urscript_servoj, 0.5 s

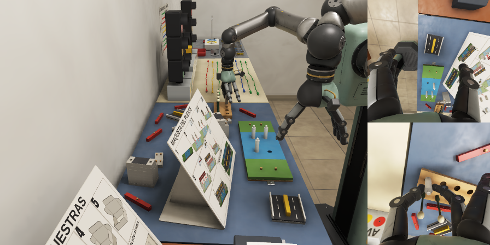R joints 124 73 -135 111 -75 4 19, 433 -441 62, 0 0 -100, -28 96 0, 11, tips 0 -16 145, 23 101 130, 0 13 146, -23 101 130. L joints 8 131 3 131 -69 37 -48, 349 399 266, 0 0 -100, 100 -8 0, 126, tips 0 76 145, 23 -74 147, 0 -74 147, -23 -74 147. Torso joints 630. Base. Camera 676 1082 636, -1 -90 -43, -100 2 -3
servoj([2.1648, 1.2773, -2.3647, 1.9403, -1.3017, 0.0733, 0.3251]) # right
rq_move(233) # right
set_thumb([0.000, -0.016, 0.145]) # right
set_index([0.023, 0.101, 0.130]) # right
set_middle([0.000, 0.013, 0.146]) # right
set_ring([-0.023, 0.101, 0.130]) # right
servoj([0.1337, 2.2799, 0.0600, 2.2912, -1.1962, 0.6444, -0.8346]) # left
rq_move(0) # left
set_thumb([0.000, 0.076, 0.145]) # left
set_index([0.023, -0.074, 0.147]) # left
set_middle([0.000, -0.074, 0.147]) # left
set_ring([-0.023, -0.074, 0.147]) # left
set_torso([0.630])
set_base([0.000, 0.000, 0.0000])

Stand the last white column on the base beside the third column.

servoj([2.1859, 1.2858, -2.3523, 1.9496, -1.3327, 0.0833, 0.3268]) # right
rq_move(255) # right
set_thumb([0.000, -0.003, 0.140]) # right
set_index([0.023, 0.090, 0.139]) # right
set_middle([0.000, -0.006, 0.138]) # right
set_ring([-0.023, 0.090, 0.139]) # right
